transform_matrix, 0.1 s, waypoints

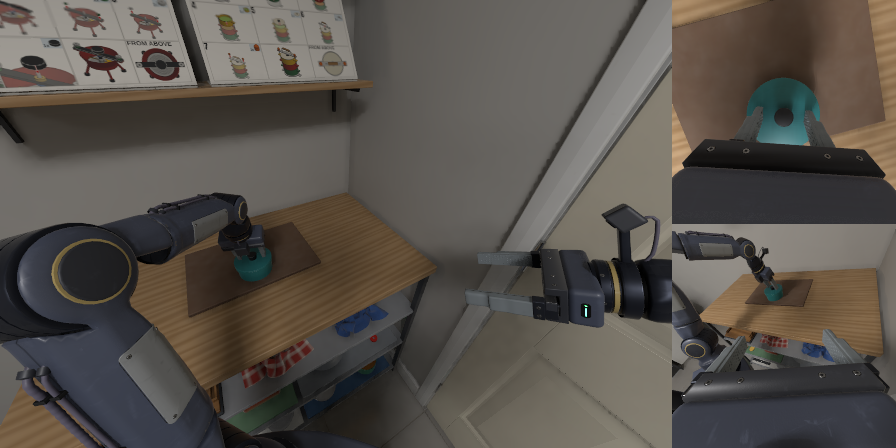R 346 -153 282, 32 84 -43, 90 -41 -14, 110. L 488 387 80, 31 13 -94, 40 -92 0, 59. Base. Camera 57 20 561, 79 18 -59, 23 -97 0
right matrix: 0.291 0.902 0.319 0.346 0.344 -0.410 0.845 -0.153 0.893 -0.136 -0.429 0.282; gripper: 0.110
left matrix: 0.864 0.400 0.306 0.488 0.377 -0.916 0.133 0.387 0.333 0.001 -0.943 0.080; gripper: 0.059
base: 0.000 0.000 0.000

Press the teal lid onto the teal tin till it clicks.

right matrix: 0.290 0.902 0.319 0.346 0.344 -0.410 0.845 -0.153 0.893 -0.136 -0.429 0.282
left matrix: 0.862 0.411 0.297 0.488 0.389 -0.911 0.133 0.387 0.326 0.001 -0.945 0.100; gripper: 0.099
base: 0.000 0.000 -0.001
